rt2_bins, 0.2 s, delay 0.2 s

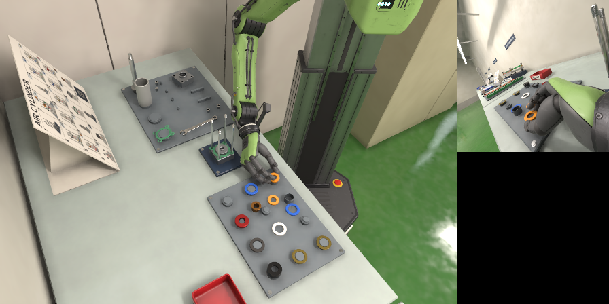R 336 -261 24, 59 66 -46, 80 -57 20, 24, tips 15 26 124, 24 63 125, 6 67 125, -10 40 63. Base. Camera 963 -423 881, -64 3 -77, 1 100 3

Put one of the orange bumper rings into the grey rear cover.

0 129 128 132 128 128 128 199 128 128 128 128 128 128 128 128 128 128 128 128 128 128 128
